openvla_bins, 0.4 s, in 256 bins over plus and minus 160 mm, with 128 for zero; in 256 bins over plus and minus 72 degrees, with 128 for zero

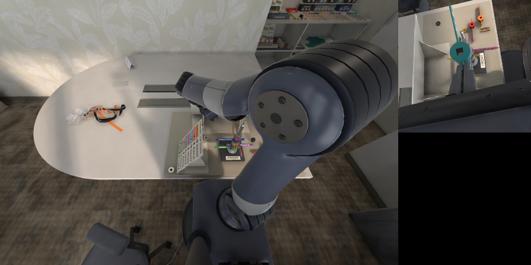R 105 -71 579, 63 34 70, 16 82 -55, 2. Base. Head 0 56. Camera 818, 0 -56 -83

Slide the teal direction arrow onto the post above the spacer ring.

174 125 137 129 135 138 0 128 128 128 128 128
